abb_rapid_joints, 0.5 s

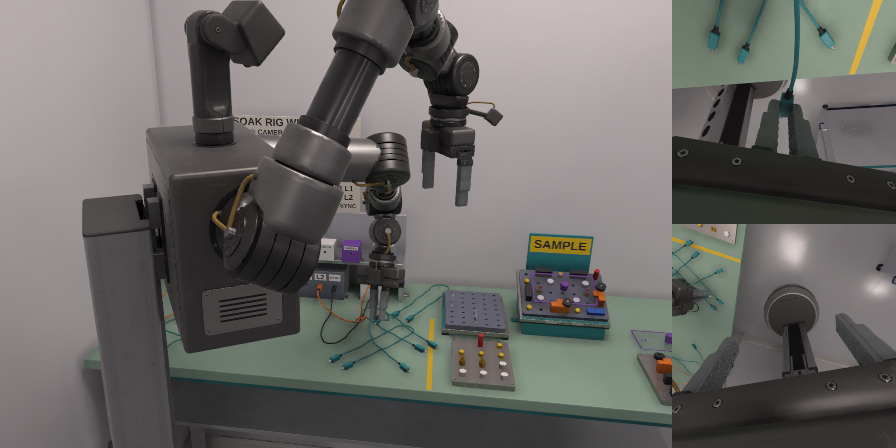R joints 153 -4 -135 101 -28 53 -161, 456 -28 559, 0 0 -100, 0 -100 0, 110. L joints 89 -13 129 88 72 8 57, 470 277 152, -21 -30 -93, 67 -74 9, 12. Torso joints 921. Base. Camera -119 -993 883, 33 88 -33, 94 -35 0
T_ROB_R: MoveAbsJ [152.8,-3.8,-135.1,100.9,-28.0,53.4,-160.6], vmax, fine, tool0;
T_ROB_R: g_MoveTo 110.0;
T_ROB_L: MoveAbsJ [89.5,-13.1,128.5,88.5,71.8,7.7,57.1], vmax, fine, tool0;
T_ROB_L: g_MoveTo 11.9;
Set_torso [920.8];
Set_base [0.0,0.0,0.0];

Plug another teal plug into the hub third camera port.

T_ROB_R: MoveAbsJ [152.9,-3.8,-135.1,100.9,-27.9,53.4,-160.6], vmax, fine, tool0;
T_ROB_L: MoveAbsJ [91.7,-15.5,125.7,103.7,69.0,8.2,22.5], vmax, fine, tool0;
T_ROB_L: g_MoveTo 0.0;
Set_base [0.2,0.0,0.0];
